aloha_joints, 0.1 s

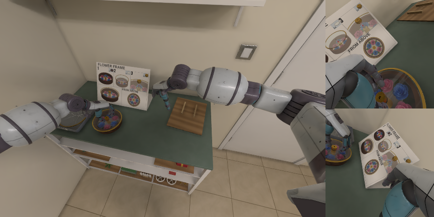R joints 73 46 -74 109 51 -60 34, 677 -87 189, 1 0 -100, 85 52 0, 85, tips 21 -14 152, 22 128 153, 8 54 93. L joints 63 54 -71 91 74 -42 -9, 713 268 65, 1 0 -100, -75 66 0, 37, tips 21 -29 153, 34 -86 154, 9 -86 154. Torso joints 554. Base. Head -9 48. Camera 126 -12 733, 67 -11 -74, -16 -99 0
[1.099, 0.945, -1.238, 1.581, 1.292, -0.725, -0.166, 0.31, 0.021, -0.029, 0.153, 0.034, -0.086, 0.154, 0.009, -0.086, 0.154, 1.273, 0.801, -1.298, 1.900, 0.887, -1.042, 0.592, 0.71, 0.021, -0.014, 0.152, 0.022, 0.128, 0.153, 0.008, 0.054, 0.093, 0.554, 0.000, 0.000, 0.000, -0.158, 0.830]

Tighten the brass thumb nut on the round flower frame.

[1.098, 0.946, -1.238, 1.582, 1.292, -0.724, -0.166, 0.28, 0.022, -0.031, 0.153, 0.034, -0.085, 0.154, 0.009, -0.084, 0.154, 1.273, 0.801, -1.298, 1.900, 0.888, -1.042, 0.591, 0.72, 0.022, -0.014, 0.152, 0.022, 0.130, 0.153, 0.008, 0.054, 0.094, 0.554, 0.000, 0.000, 0.000, -0.158, 0.830]
